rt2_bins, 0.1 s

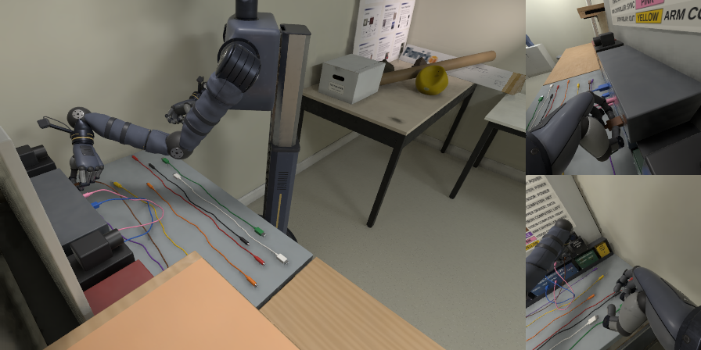R 320 -84 161, 0 86 -50, 100 1 0, 13, tips 17 27 107, 17 67 108, 6 43 74, -10 40 66, -21 39 59. L 550 342 155, 27 37 -89, 70 -71 -9, 6, tips 20 -31 107, 19 -59 109, 7 -45 62, -10 -43 56, -22 -42 51. Base. Camera 58 1108 786, -7 -80 -59, -100 4 6

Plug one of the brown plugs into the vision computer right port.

0 128 128 128 128 128 128 220 128 128 128 128 128 128 128 128 128 128 128 128 128 128 128 128 128 128 128 128 128 255 128 128 128 128 128 128 128 128 128 128 128 128 128 128 128 128 128 128
